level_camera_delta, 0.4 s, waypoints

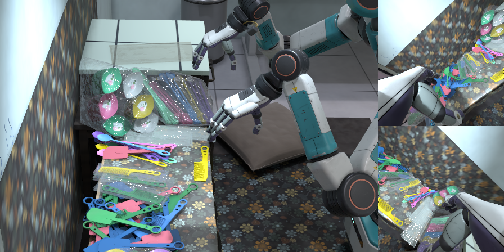R 98 859 1691, 0 100 0, -100 0 -3, 93, tips 15 -10 122, 21 103 119, 4 105 123, -13 105 119, -28 101 98. L 136 819 1262, 0 100 0, 100 0 3, 93, tips 33 0 122, 23 -112 116, 4 -105 123, -13 -112 116, -32 -107 95. Camera 1110, 1 54 84, 100 -3 0

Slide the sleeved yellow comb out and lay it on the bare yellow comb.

R500500500500500500500 L500500500500500500494t523487494i503484490r500498499l494489489
